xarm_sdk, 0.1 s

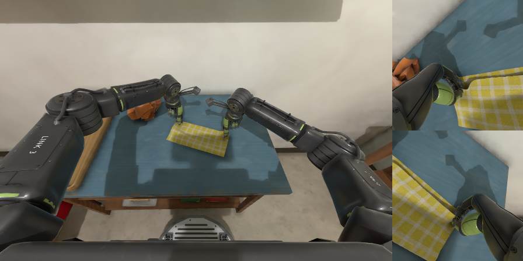R 508 -137 789, -37 8 -93, 90 -21 -38, 0, tips 17 44 122, 23 54 124, 7 52 124, -10 43 56, -22 42 51. L 580 84 789, -41 -4 -91, -91 -8 41, 0, tips 16 -42 123, 24 -55 125, 6 -54 124, -10 -43 56, -22 -42 51. Base. Head 0 51. Camera 100 0 1330, 62 0 -78, 0 -100 0
right.set_servo_cartesian([508.4, -137.1, 788.9, -157.9, 0.2, 77.0])
right.set_gripper_position(0)
right.move_thumb(16.6, 44.1, 122.1)
right.move_index(23.2, 53.6, 124.0)
right.move_middle(6.7, 51.5, 124.4)
right.move_ring(-10.3, 43.2, 55.7)
right.move_little(-21.8, 41.9, 50.9)
left.set_servo_cartesian([579.8, 84.5, 789.4, 156.0, -0.1, -85.1])
left.set_gripper_position(0)
left.move_thumb(15.8, -42.1, 123.0)
left.move_index(24.2, -54.7, 125.1)
left.move_middle(5.7, -53.8, 123.7)
left.move_ring(-10.4, -42.6, 55.7)
left.move_little(-21.7, -41.7, 51.0)
base.move(0.0, 0.0, 0.0)
head.move(0.1, 51.5)

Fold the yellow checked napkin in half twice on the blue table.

right.set_servo_cartesian([514.6, -138.9, 787.1, -157.9, 0.2, 76.6])
right.set_gripper_position(1)
right.move_thumb(17.1, 53.6, 118.1)
right.move_index(22.2, 48.9, 122.1)
right.move_middle(5.9, 45.5, 121.3)
right.move_ring(-10.5, 43.6, 55.4)
right.move_little(-21.2, 41.1, 51.3)
left.set_servo_cartesian([584.2, 83.1, 787.8, 155.9, 0.0, -85.7])
left.set_gripper_position(4)
left.move_thumb(16.9, -54.0, 117.9)
left.move_index(22.3, -47.0, 122.1)
left.move_middle(5.5, -48.5, 121.0)
left.move_ring(-10.7, -42.7, 55.5)
left.move_little(-21.0, -40.8, 51.6)
base.move(0.1, 0.0, 0.0)
head.move(0.1, 51.4)
